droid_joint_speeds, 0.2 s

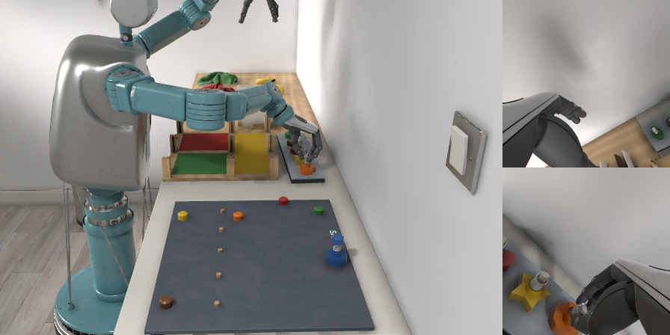R joints 110 60 -102 110 49 -66 74, 605 -313 72, 9 -3 -100, 97 -22 9, 11, tips 15 33 124, 21 60 126, 4 57 125. L joints 127 12 -55 73 65 -115 51, 562 81 413, 0 0 -100, -100 0 0, 96, tips 15 12 123, 21 -106 124, 4 -106 125. Torso joints 186. Base. Camera 103 -1614 652, 23 88 -41, 97 -25 0

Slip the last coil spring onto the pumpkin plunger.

[-0.05, 0.00, -0.01, -0.01, -0.05, 0.03, 0.03, 1.00, 0.000, 0.000, 0.000, 0.000, 0.000, 0.000, 0.000, 0.000, 0.000, 0.00, 0.00, 0.00, 0.00, 0.00, 0.00, 0.00, 0.00, 0.000, 0.000, 0.000, 0.000, 0.000, 0.000, 0.000, 0.000, 0.000, 0.000, 0.000, 0.000, 0.00]
